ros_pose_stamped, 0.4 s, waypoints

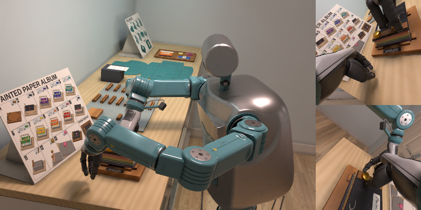R 492 114 86, 0 0 -100, 56 83 -1, 10, tips 2 29 124, 28 64 125, 7 45 70. L 614 197 48, 0 0 -100, -36 93 -1, 10, tips 15 -34 125, 21 -59 125, 4 -59 125. Base. Camera 641 1315 717, -18 -92 -35, -98 16 9
right_pose: {position: {x: 0.4921, y: 0.1144, z: 0.0864}, orientation: {x: -0.295, y: -0.956, z: 0.002, w: 0.001}}
right_gripper: {position: 0.0102}
right_thumb: {thumb_x: 0.0019, thumb_y: 0.0291, thumb_z: 0.1243}
right_index: {index_x: 0.0284, index_y: 0.0638, index_z: 0.1247}
right_middle: {middle_x: 0.0065, middle_y: 0.0447, middle_z: 0.0700}
left_pose: {position: {x: 0.6142, y: 0.1973, z: 0.0479}, orientation: {x: -0.183, y: 0.983, z: -0.002, w: 0.001}}
left_gripper: {position: 0.0099}
left_thumb: {thumb_x: 0.0153, thumb_y: -0.0345, thumb_z: 0.1247}
left_index: {index_x: 0.0210, index_y: -0.0593, index_z: 0.1251}
left_middle: {middle_x: 0.0036, middle_y: -0.0594, middle_z: 0.1252}
base: {forward: 0.0000, left: 0.0000, turn_left: 0.000}

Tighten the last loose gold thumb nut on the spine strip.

right_pose: {position: {x: 0.4920, y: 0.1146, z: 0.0871}, orientation: {x: -0.299, y: -0.954, z: 0.002, w: 0.001}}
right_gripper: {position: 0.0000}
right_thumb: {thumb_x: 0.0110, thumb_y: 0.0440, thumb_z: 0.1228}
right_index: {index_x: 0.0230, index_y: 0.0484, index_z: 0.1213}
right_middle: {middle_x: 0.0065, middle_y: 0.0446, middle_z: 0.0701}
left_pose: {position: {x: 0.6142, y: 0.1973, z: 0.0478}, orientation: {x: -0.183, y: 0.983, z: -0.002, w: 0.001}}
left_gripper: {position: 0.0100}
left_thumb: {thumb_x: 0.0152, thumb_y: -0.0343, thumb_z: 0.1242}
left_index: {index_x: 0.0210, index_y: -0.0588, index_z: 0.1252}
left_middle: {middle_x: 0.0045, middle_y: -0.0590, middle_z: 0.1252}
base: {forward: -0.0002, left: -0.0006, turn_left: 0.000}
